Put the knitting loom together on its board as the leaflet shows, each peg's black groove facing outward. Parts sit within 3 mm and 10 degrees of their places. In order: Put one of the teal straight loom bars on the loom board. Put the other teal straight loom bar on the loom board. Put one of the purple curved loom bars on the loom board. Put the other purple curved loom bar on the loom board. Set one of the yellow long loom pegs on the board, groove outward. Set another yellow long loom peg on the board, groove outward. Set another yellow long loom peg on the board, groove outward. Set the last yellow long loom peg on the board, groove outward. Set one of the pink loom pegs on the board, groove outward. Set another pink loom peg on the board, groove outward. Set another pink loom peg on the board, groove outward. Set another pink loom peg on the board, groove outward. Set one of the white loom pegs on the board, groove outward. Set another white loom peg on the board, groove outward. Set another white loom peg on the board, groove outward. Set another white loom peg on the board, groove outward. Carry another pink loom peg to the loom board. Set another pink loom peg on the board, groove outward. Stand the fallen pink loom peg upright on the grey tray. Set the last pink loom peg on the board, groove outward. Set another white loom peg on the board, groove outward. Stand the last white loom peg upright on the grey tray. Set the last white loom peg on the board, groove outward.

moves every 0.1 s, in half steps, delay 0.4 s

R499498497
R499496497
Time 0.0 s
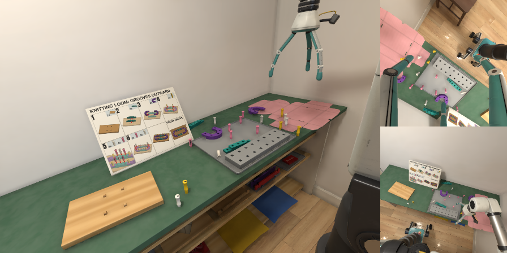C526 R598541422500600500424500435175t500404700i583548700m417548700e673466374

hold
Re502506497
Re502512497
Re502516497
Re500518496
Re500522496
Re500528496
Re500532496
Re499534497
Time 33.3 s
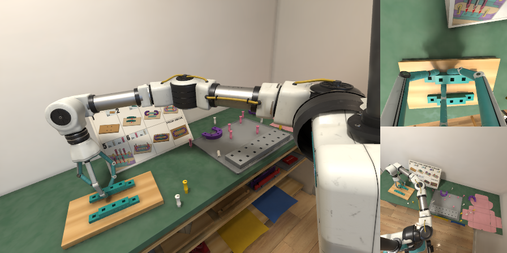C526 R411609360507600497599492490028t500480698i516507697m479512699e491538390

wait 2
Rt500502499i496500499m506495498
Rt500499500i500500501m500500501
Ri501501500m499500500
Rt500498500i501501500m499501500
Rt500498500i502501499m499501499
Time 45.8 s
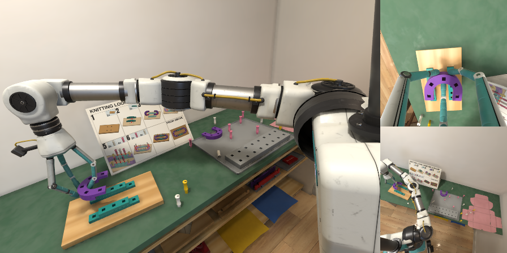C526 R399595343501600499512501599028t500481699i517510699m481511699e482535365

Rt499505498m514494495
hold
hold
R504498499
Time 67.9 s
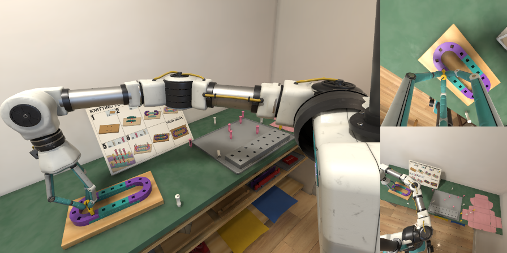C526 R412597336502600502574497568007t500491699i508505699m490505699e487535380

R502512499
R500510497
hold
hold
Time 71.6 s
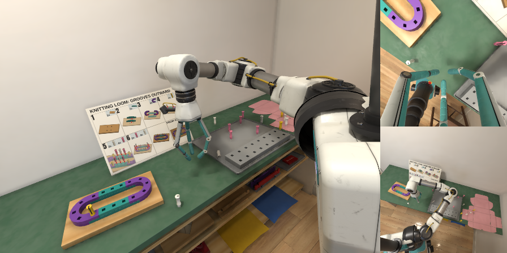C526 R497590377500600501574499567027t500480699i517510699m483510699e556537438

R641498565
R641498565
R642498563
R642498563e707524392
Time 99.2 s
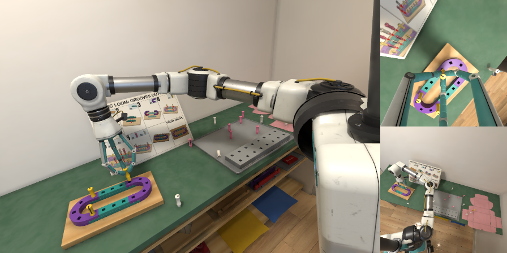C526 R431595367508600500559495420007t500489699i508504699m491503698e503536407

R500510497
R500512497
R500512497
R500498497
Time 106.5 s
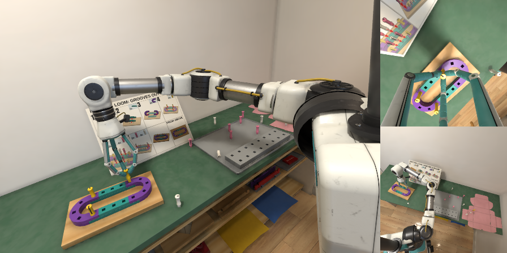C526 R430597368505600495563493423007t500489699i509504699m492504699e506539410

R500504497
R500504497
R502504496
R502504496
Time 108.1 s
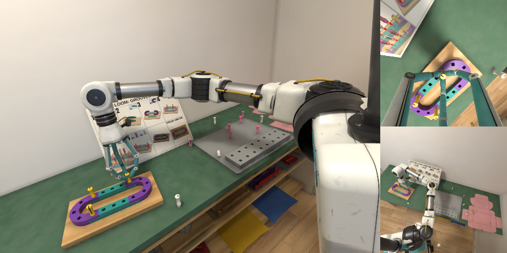C526 R431601367505600495563493423007t500489699i508504699m491503699e506541411

R502506499
hold
R500504497
hold
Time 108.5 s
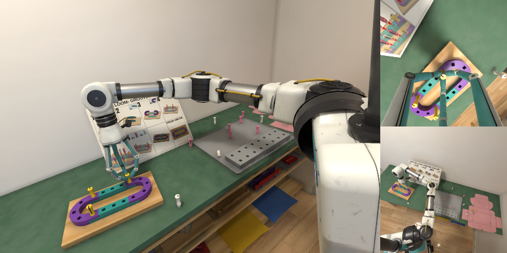C526 R431602367505600495563493423007t500489699i508504699m491503699e506541411

hold
R500498497m510494496
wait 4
Ri491493496m509494496
Rt500504498i496496498m504497498
Rt500499500i500500501m500500501
Ri501501500m499500500
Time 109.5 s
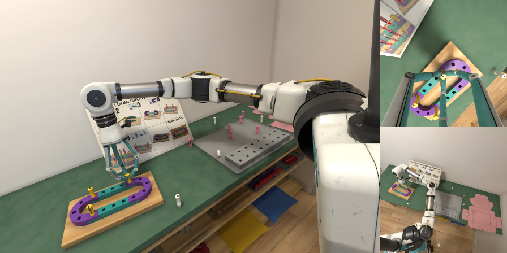C526 R430602367505600495563493423008t500488699i509504699m491504699e506541411

Rt500499500i501501500m499501500
Rt500498500i502501499m498501499
Rt500497500i503501500m497502500
Rt500496500i504502500m496502500
Rt500498500i503502500m496503500
Ri502502500m498502500
hold
R502482499
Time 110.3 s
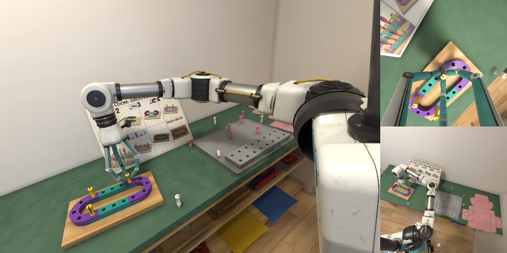C526 R430602367505600495563493423017t500484699i513506699m487506699e506541411

R504458499t500498500i501501500m499501500
R523440512t500497500i503502500m498502500
R554438530
R589454553501500502500
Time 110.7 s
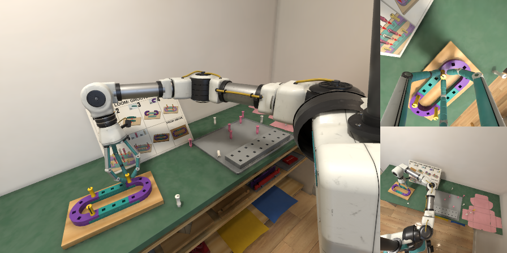C526 R430601367505600495563493423021t500483699i515508699m485508699e506541411

R613472569
R628488578
R634496581
R633500581502498499500
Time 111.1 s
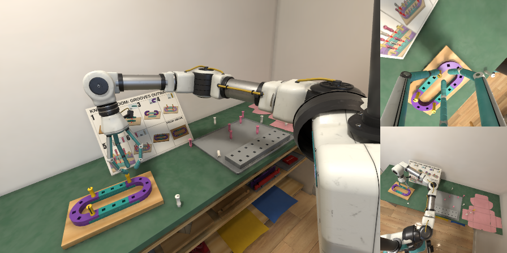C526 R438592372504600495563493423026t500480699i517510699m483510699e512537416

R632498580
R632498580
R632498580502500499500
R632498580
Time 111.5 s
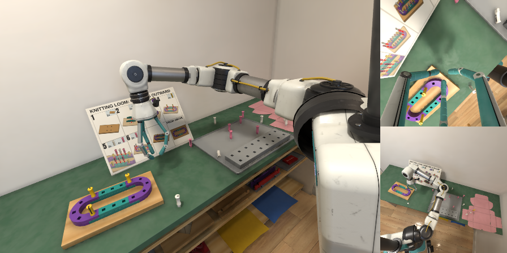C526 R460591386503600495563495423027t500480699i517510699m483510699e534538431

R632498580e658508524
R632498580e659508512
R632498582502500499500e662506500
R632498580
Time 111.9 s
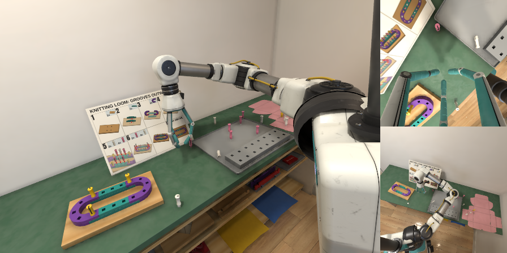C526 R483591401502600496564496423027t500480699i517510699m483510699e560541439

R632496580
R632498580502498499500
R632498582
R632498582503500500500
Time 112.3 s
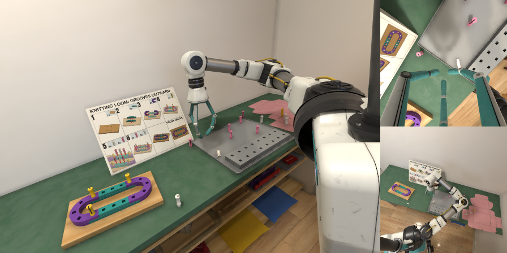C526 R506591415502600497564496423027t500480699i517510699m483510699e588542440

R632496580
R632496580503500500500e620510438
R632498580
R632498580
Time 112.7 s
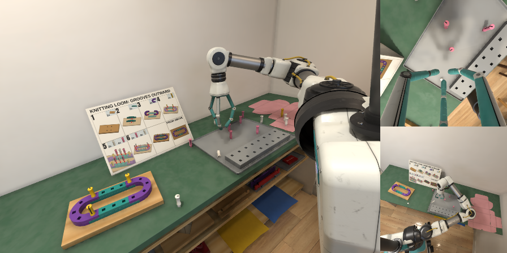C526 R529591430502600497564496424027t500480699i517510699m483510699e613543433

R633498581e591494431
R633498581501500502500e581468429
R632498580e573442428
R632496580503498500500e560438434
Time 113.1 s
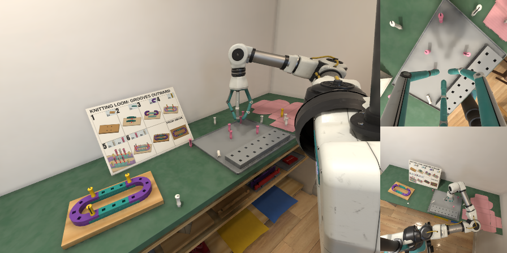C526 R550591443501600498564497424027t500480699i517510699m483510699e629544425

R633494581e544456447
R632496582e532478460
R632498582503500500500e522492471
R632498580e513496481
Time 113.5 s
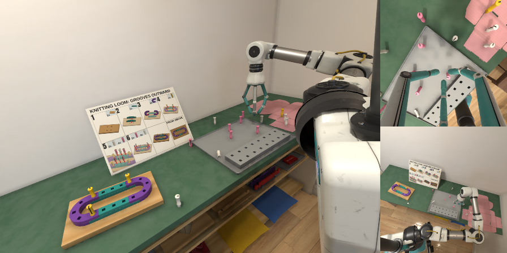C526 R576591459500600497565498424027t500480699i517510699m483510699e647537409

R632496580504500499500e505498493
R626504575504500499500e500502500
R612518568
R582536548503500500500
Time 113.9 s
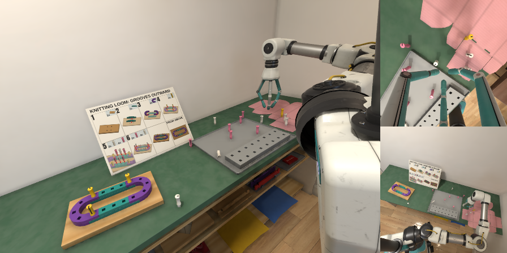C526 R599591474500600498565499424027t500480699i517510699m483510699e651534403

R547548528
R519542507
hold
R500506497
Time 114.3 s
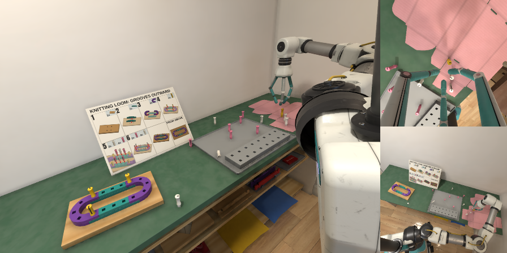C526 R619594486499600499565500424027t500480699i517510699m483510699e651534403

hold
hold
hold
hold
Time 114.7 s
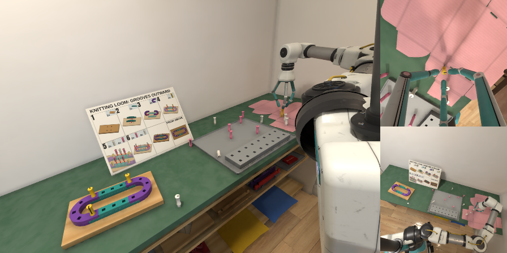C526 R621600487500600500565500424027t500480699i517510699m483510699e652535402

R499496496
hold
hold
R500496497
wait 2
R500498497500480500500
R500498497500458500500
R502500496500430500500e495510509
R503502495500416500500
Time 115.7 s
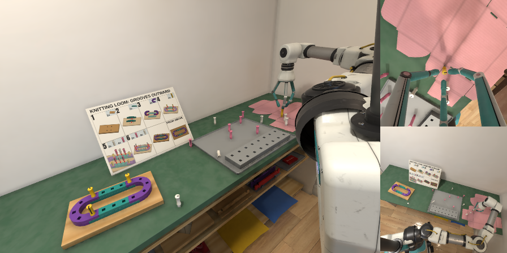C526 R621600487500600500565500424027t500480699i517510699m483510699e652535402

R505506496500422500500
R503512497500442500500
R500522497500466500500
R500532497t500501500i498499500m502499500
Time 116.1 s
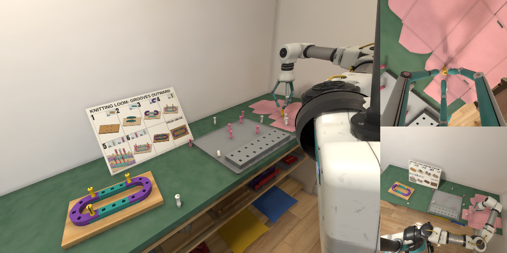C526 R621600487500600500579500439027t500480699i517510699m483510699e652535403

R500526497t500507500i493496500m507496500
R500514497t500500501i499499500m501499500
R500504497t500504499i494496498m506496498
Rt500501500i498499500m502499500
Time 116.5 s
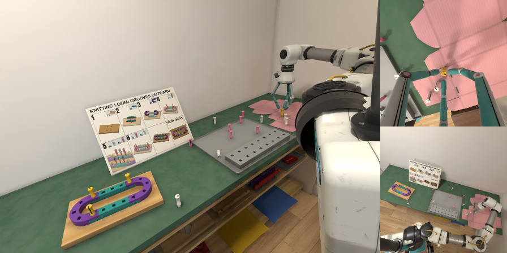C526 R621603487500600499597500475027t500480699i517510699m483510699e652536402

R500500497t500504500i497498500m503498500
Rt500503501i498499501m502499501
Rt500504500i497499500
Rt500501500m502499500
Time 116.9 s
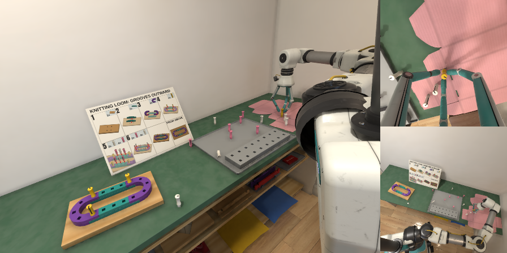C526 R621606487500600499597500476018t500483699i513507699m487507699e652536402

Rt500505498i493496497m507496497
Rt500508497i489493495m512493495
Rt500508497
R500494497
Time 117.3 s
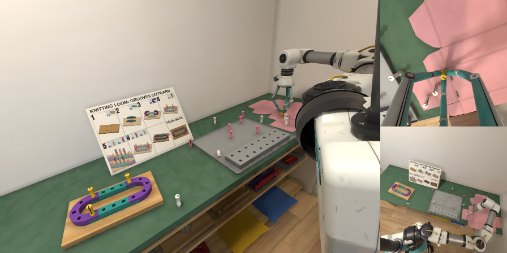C526 R621607487500600500597500475010t500488700i510506699m490506700e652536402

R499472496e495506507
R492446491501502502500
R467422470501504502500
R438414448500510500500
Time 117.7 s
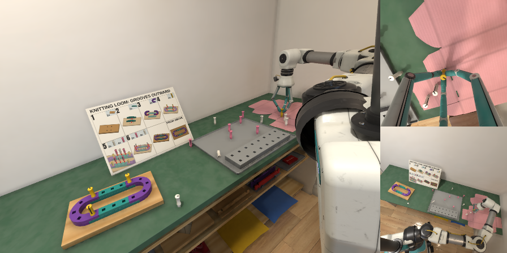C526 R621607487500600500597500475007t500489699i509505699m492505699e652536402

R409428425499512498500e502490496
R391450414499516498500e500480494
R382472406500516500500e497476497
R376486403498518501500e493478504
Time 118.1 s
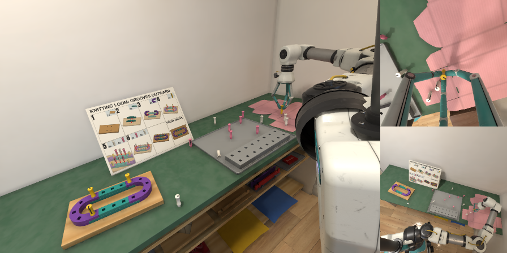C526 R618598485499600500597501474007t500489699i509505699m492505699e653535401

R375494401498518501500e487494516
R376498403498518501500e481502527
R376498403498518501500e474506535
R376496403498518501500e466510544
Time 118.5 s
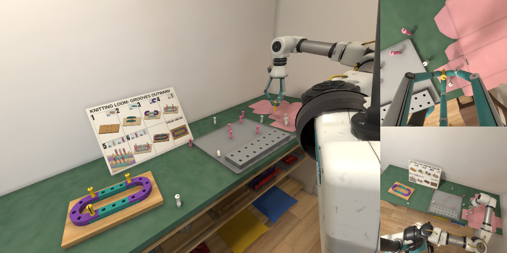C526 R600590471501600501594500465007t500489699i509505699m492505699e653531400

R376496403498518501500
R376496403498518501500
R378498401497518500500
R375498401497518500500
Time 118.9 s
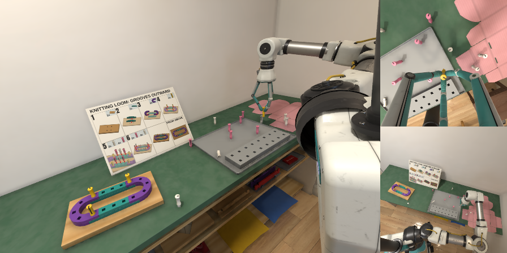C526 R578590454501600501589500455007t500489699i509505699m492505699e649531405

R376498403497518500500
R376498403498518501500
R378498401500518500500
R378498401500518500500e344558579
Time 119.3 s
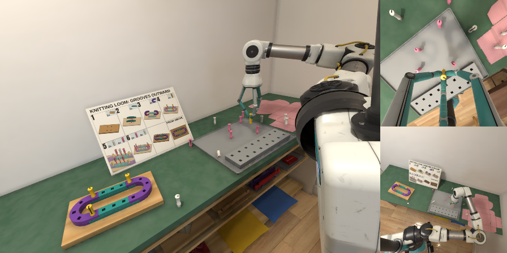C526 R556590438501600500584499446007t500489699i509505699m492505699e638534417

R375496401500518500500e334554566
R376494403500518500500
R377496400498518501500e327524533
R377498400498518501500e338494519
